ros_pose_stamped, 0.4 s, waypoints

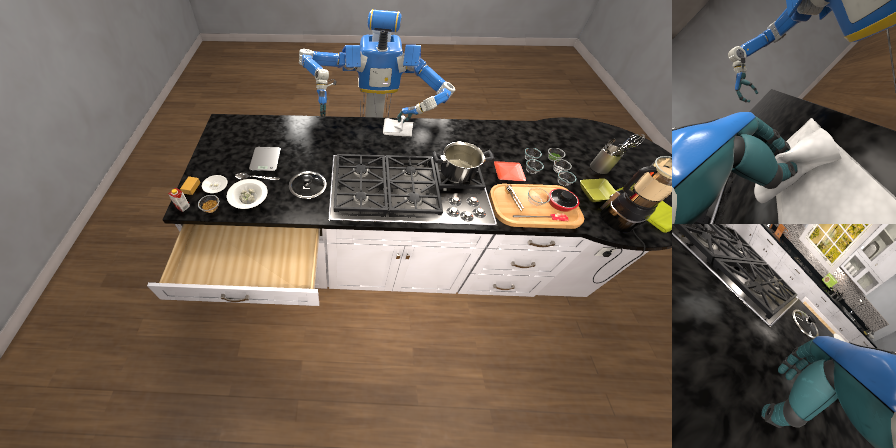R 545 -391 1056, 0 0 -100, 100 -1 0, 50, tips 15 14 124, 21 79 125, 4 79 125. L 527 139 978, -3 -27 -96, 11 96 -27, 2, tips 16 -39 123, 22 -57 125, 4 -57 124. Base. Camera 2473 -221 2349, -61 -3 -79, -4 100 -1
right_pose: {position: {x: 0.5453, y: -0.3905, z: 1.0560}, orientation: {x: 0.711, y: 0.703, z: 0.000, w: 0.001}}
right_gripper: {position: 0.0500}
right_thumb: {thumb_x: 0.0147, thumb_y: 0.0141, thumb_z: 0.1241}
right_index: {index_x: 0.0215, index_y: 0.0788, index_z: 0.1254}
right_middle: {middle_x: 0.0041, middle_y: 0.0794, middle_z: 0.1251}
left_pose: {position: {x: 0.5273, y: 0.1388, z: 0.9783}, orientation: {x: -0.055, y: -0.989, z: 0.136, w: 0.007}}
left_gripper: {position: 0.0022}
left_thumb: {thumb_x: 0.0161, thumb_y: -0.0393, thumb_z: 0.1228}
left_index: {index_x: 0.0216, index_y: -0.0566, index_z: 0.1251}
left_middle: {middle_x: 0.0044, middle_y: -0.0566, middle_z: 0.1243}
base: {forward: 0.0000, left: 0.0000, turn_left: 0.000}

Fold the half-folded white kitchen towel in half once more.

right_pose: {position: {x: 0.5450, y: -0.3899, z: 1.0561}, orientation: {x: 0.713, y: 0.701, z: -0.001, w: -0.003}}
right_gripper: {position: 0.0503}
right_thumb: {thumb_x: 0.0148, thumb_y: 0.0145, thumb_z: 0.1241}
right_index: {index_x: 0.0214, index_y: 0.0779, index_z: 0.1255}
right_middle: {middle_x: 0.0042, middle_y: 0.0781, middle_z: 0.1251}
left_pose: {position: {x: 0.5302, y: 0.1686, z: 0.9562}, orientation: {x: -0.056, y: -0.988, z: 0.145, w: 0.006}}
left_gripper: {position: 0.0164}
left_thumb: {thumb_x: 0.0150, thumb_y: -0.0275, thumb_z: 0.1238}
left_index: {index_x: 0.0215, index_y: -0.0666, index_z: 0.1251}
left_middle: {middle_x: 0.0044, middle_y: -0.0676, middle_z: 0.1253}
base: {forward: 0.0000, left: -0.0003, turn_left: 0.000}
